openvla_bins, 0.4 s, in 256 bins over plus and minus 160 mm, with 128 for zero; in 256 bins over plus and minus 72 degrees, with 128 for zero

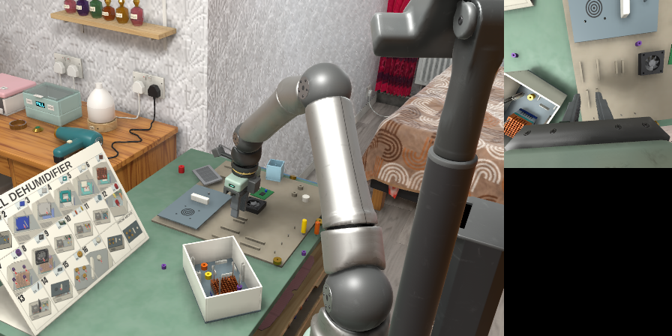R -36 111 1492, -12 84 53, 49 -41 77, 28. Base. Camera 921, 5 -88 -47

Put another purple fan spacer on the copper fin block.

123 99 197 129 136 137 65 128 128 128
